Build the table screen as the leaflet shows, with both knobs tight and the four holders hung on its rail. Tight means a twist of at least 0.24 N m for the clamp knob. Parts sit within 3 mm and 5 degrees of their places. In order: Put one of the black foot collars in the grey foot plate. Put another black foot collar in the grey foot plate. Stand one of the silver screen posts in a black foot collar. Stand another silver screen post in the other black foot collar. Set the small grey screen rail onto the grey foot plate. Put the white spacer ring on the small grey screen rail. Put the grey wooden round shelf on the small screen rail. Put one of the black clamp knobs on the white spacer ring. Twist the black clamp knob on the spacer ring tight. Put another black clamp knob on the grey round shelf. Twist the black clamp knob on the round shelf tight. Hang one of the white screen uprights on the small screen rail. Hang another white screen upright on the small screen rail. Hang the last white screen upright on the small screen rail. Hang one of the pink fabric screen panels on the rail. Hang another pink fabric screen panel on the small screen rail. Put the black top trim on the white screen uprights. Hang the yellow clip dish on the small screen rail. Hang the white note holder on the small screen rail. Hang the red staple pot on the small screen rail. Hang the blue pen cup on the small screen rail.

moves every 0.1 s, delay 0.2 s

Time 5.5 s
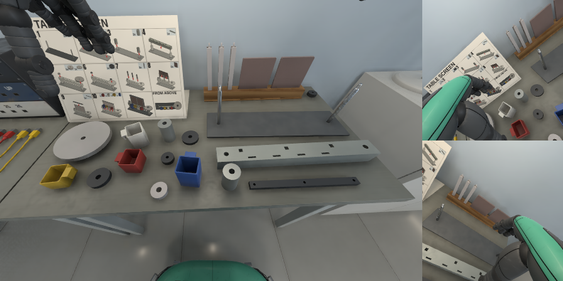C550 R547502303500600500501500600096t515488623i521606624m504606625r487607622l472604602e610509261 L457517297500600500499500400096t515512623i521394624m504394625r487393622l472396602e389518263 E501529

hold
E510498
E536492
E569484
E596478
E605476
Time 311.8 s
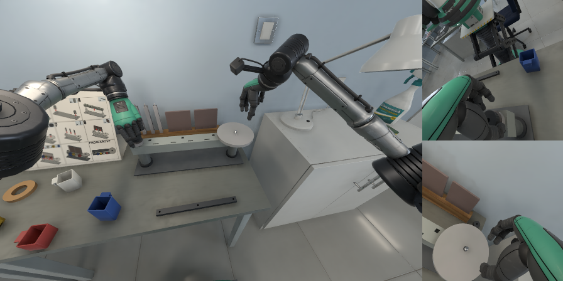C542 R534561362500600500488500599042t515518624i524576625m506576625r490540566l479539560e598549290 L432582346500600500447500585027t515483624i515424625m506456574r490460566l479461559e430529288 E492530

L500500499500506500500e502497500
L500499499501505500500e501497499
L500500499e501500500
hold
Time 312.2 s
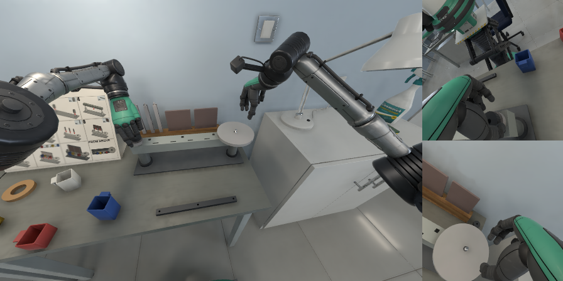C542 R534560362500600500488500599042t515518624i524576625m506576625r490540566l479539560e598549290 L432581346500600500454500589027t515483624i515424625m506456574r490460566l479461559e432526288 E492530

hold
hold
hold
L500499499
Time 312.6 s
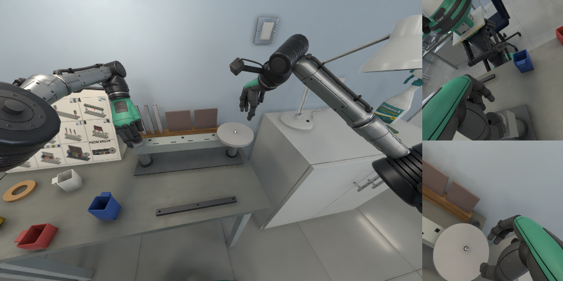C541 R534565363500600500488500599042t515518624i524576625m506576625r490540566l479539560e598553291 L432586346500600501456500590027t515483624i515424625m506456574r490460566l479461559e432531290 E492530

hold
hold
Lt500498501i500503500
Lt500497501i500505500
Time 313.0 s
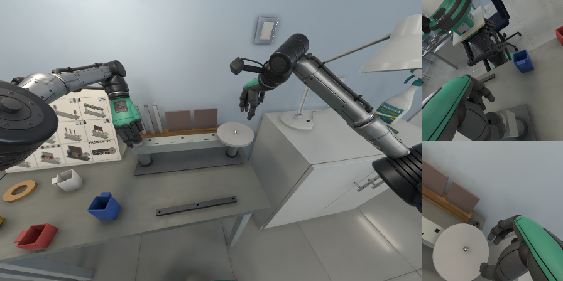C541 R534565363500600500488500599042t515518624i524576625m506576625r490540566l479539560e598553291 L432586346500600501456499590027t515483624i515424625m506456574r490460566l479461559e432530289 E492530

Lt500496500i500505500
Lt500495500i500505500
Lt500499500i500505500
Li500505500
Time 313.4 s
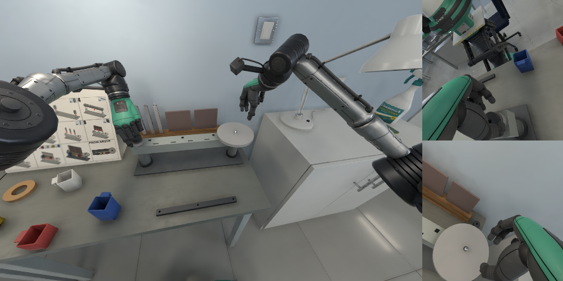C542 R534561362500600500488500599042t515518624i524576625m506576625r490540566l479539560e598549290 L432582346500600501456499590023t515481625i515428625m506456574r490460566l479461559e432526289 E492530

Li500505500
Li500505500
Li500505500
Li500506500
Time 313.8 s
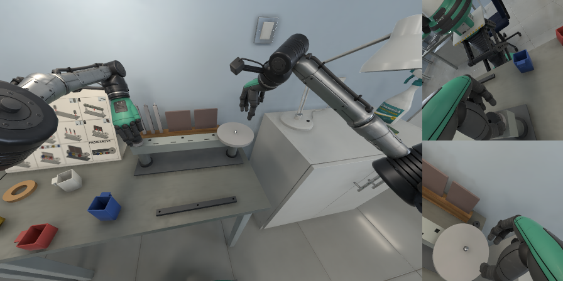C541 R534565363500600500488500599042t515518624i524576625m506576625r490540566l479539560e598553291 L432586346500600501456500590020t516480625i516435626m506456574r490460566l479461559e432531289 E492530

Li500506500
Li500506500
Li501506500
Li501506500
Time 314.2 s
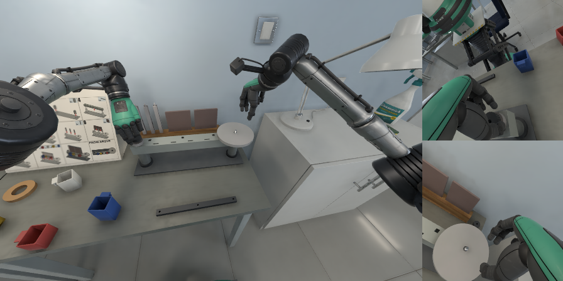C541 R534565363500600500488500599042t515518624i524576625m506576625r490540566l479539560e598553291 L432586346500600501456500590016t516480625i516442626m506456574r490460566l479461559e432531289 E492530

Lt500495499i501503499
Lt500490498i501506497m500500498r500500498l500500499
Lt500486498i501509496m500500497r500500497l500500497
Lt500486497i501508496m500500497r500500497
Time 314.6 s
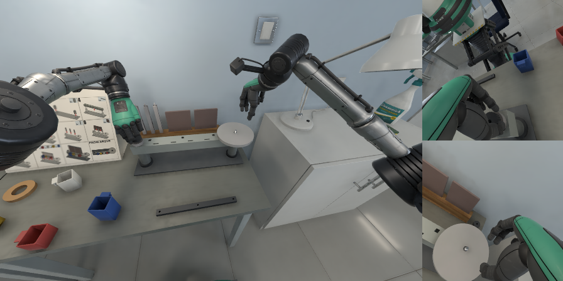C541 R534565363500600500488500599042t515518624i524576625m506576625r490540566l479539560e598553291 L432586346500600501456499590011t516479624i517448625m506456574r490460566l479461559e432531289 E492530

Lt500486497i501507497m500500497r500500497l501500497
Lm500500497r500500497
L501499500500500500500m500500497r500500497l501499498
L501499500t498493498i501504499m500500497r500500497l500500498
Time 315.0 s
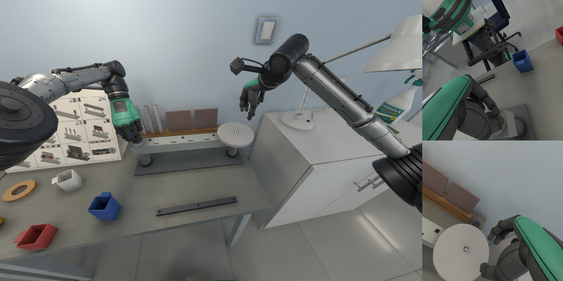C542 R534561362500600500488500599042t515518624i524576625m506576625r490540566l479539560e598549290 L432582346500600501456499590000t518471623i518456621m506456571r490460563l479461556e432527289 E492530

Lt498492498m500500497l500500498
L501499500t497498502i499493504m500500507r500500506l499500505
hold
Lt497496501m500500506l500500505
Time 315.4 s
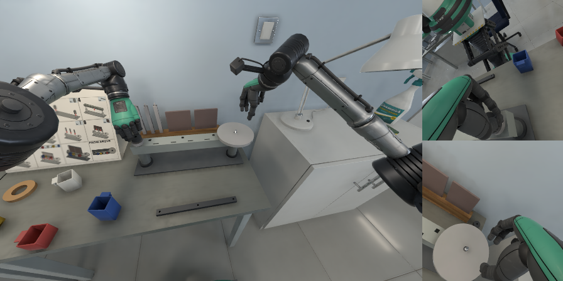C542 R534561362500600500488500599042t515518624i524576625m506576625r490540566l479539560e598549290 L431582346500600500456500590000t518468623i519457622m506456567r490460559l479461554e432527289 E492530

L500500500t497493500
Lt497492499
Lt497493499
L501499500t498496499i500502500
